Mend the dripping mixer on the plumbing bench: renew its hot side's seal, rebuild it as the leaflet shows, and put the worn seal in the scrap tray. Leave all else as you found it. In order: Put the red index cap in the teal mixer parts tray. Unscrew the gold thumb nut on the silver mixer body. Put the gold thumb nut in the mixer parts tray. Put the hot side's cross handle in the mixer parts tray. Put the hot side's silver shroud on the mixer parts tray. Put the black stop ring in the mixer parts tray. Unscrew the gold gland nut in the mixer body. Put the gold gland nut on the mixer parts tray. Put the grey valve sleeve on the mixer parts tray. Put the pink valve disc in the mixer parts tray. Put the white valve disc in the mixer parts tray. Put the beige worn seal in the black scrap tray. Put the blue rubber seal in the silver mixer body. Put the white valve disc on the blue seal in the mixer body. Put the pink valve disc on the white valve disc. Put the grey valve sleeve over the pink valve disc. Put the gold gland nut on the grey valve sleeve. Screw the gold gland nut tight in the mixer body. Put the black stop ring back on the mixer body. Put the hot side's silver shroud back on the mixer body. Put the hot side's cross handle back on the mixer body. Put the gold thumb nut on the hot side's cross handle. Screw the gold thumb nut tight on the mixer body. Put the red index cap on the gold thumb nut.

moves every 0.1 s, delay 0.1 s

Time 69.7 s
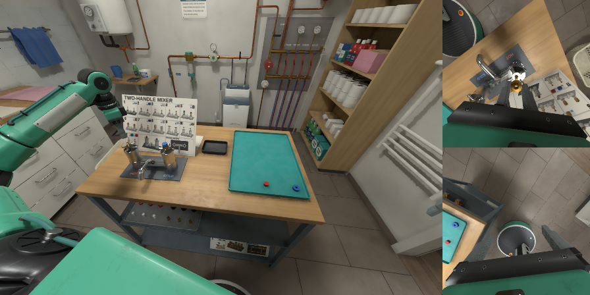C541 R629588279500600500558500418110e658559194 L395596377500600500435500576025e353573300

R500481499e500484502 Le497481495
R500479499e500480502 Le498479495
R500480498e500481502 Le498478496
R500480498e500480502 Le498477496
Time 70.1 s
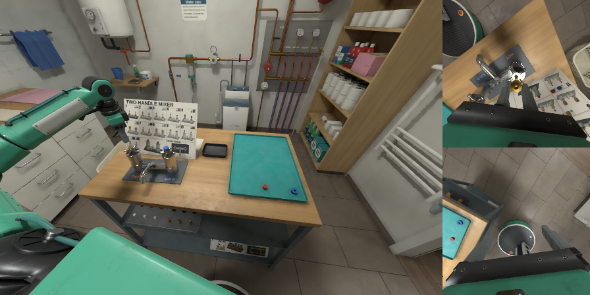C541 R629586279500600500558500418110e658559195 L395602377500600499435500576025e352570298

R500480498e500479501 Le498477497
R500480499e500479501 Le499478497
R500482499e500480501 Le499479498
R500485499e500483501 Le500483499
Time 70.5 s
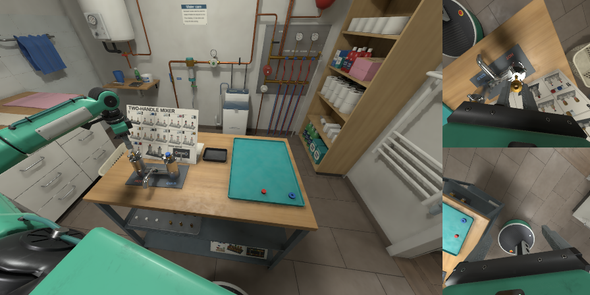C541 R629587279500600500558500418110e658559194 L395611377500600500435500576025e351568296

R500488499e500487502 L500498499e500489500
R500491499
R500494499e500494502 Le500497501
hold
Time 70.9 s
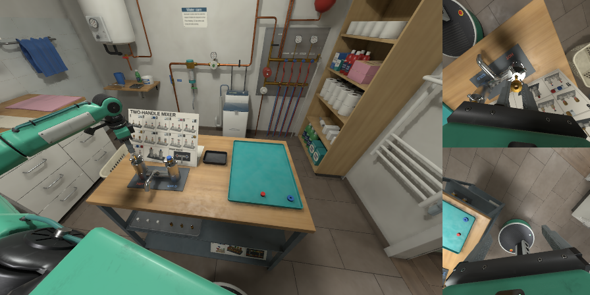C541 R629587279500600500558500418110e658558194 L395616377500600500435500576025e351567295

hold
L500499498
hold
hold
L504499498500507500500
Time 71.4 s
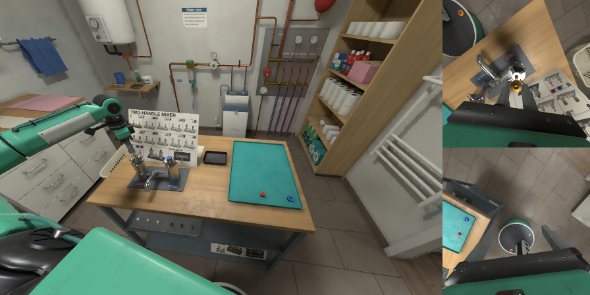C541 R629587279500600500558500418110e658558194 L395616377500600500435500576025e350567295

L510499498500514500500
L519499497500518500500
L527498496500518500500
L536498495500517500500
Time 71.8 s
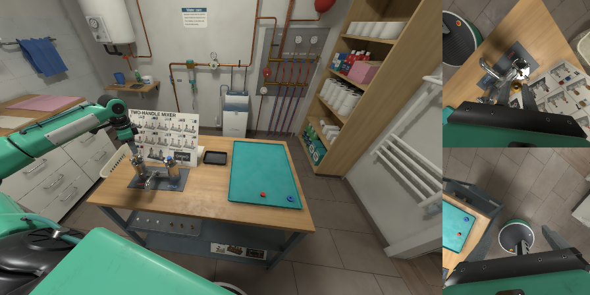C541 R629587279500600500558500418110e658558194 L401616377500600500452500588025e352570297

L543499495500517500500
L546499495500518500500
L546498495500518500500
L545498494500517500500e522517525
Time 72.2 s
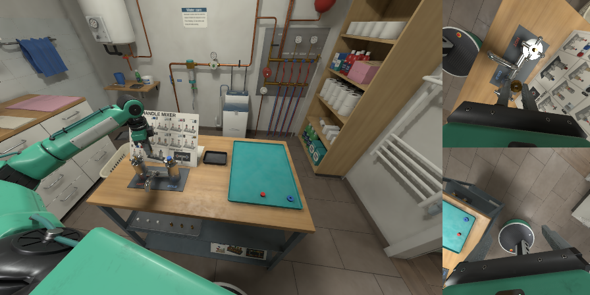C541 R629587279500600500558500418110e658558194 L419616375499600500476500597025e358582306

L546499494500517500500e521507525
L547500494500517499500e521500526
L548502495500518499500e523501527
L549502495500518499500e525500528
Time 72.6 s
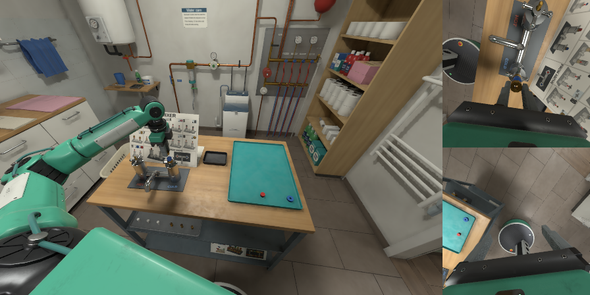C541 R629588279500600500558500418110e657558194 L439616373499600500502500600025e367587317

L549504495500517500500e527499528
L548506494500517500500e529500526
L548508493500517499500
R499499498 L548511493500517499500e533506523
